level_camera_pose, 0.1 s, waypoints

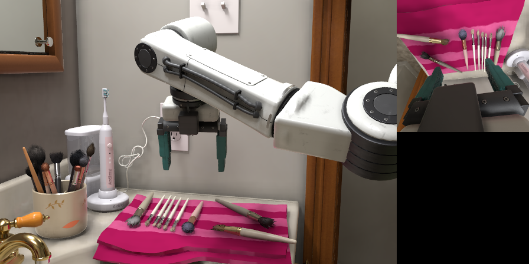R -8 180 790, 4 96 29, -99 0 13, 91. Camera 322, 0 15 99, 100 0 0
R498545448504596529401500513091

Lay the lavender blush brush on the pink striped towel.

R498543447504595530401500513094
